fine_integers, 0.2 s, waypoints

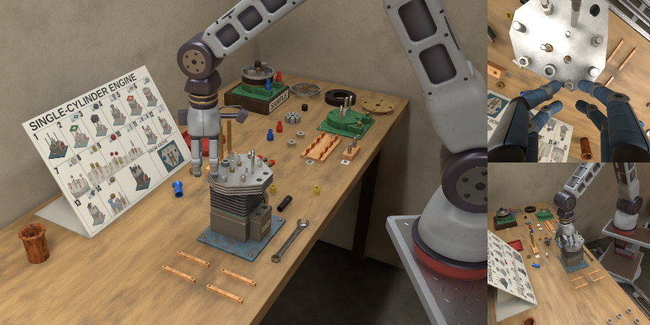R 784 -183 187, 0 -1 -100, 2 100 -1, 25, tips 19 -19 146, 18 22 147, -18 18 146, -18 -18 147. Base. Camera 755 753 761, -5 -85 -52, -100 6 0
78446,-18339,18734,375,31390,-94,2521,1880,-1892,14641,1842,2229,14682,-1842,1847,14646,-1842,-1826,14657,0,0,0

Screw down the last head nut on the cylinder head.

78182,-17328,18634,-8156,30298,-80,2654,1876,-1892,14642,1842,2329,14782,-1842,1857,14641,-1842,-1908,14651,-2,-2,-3
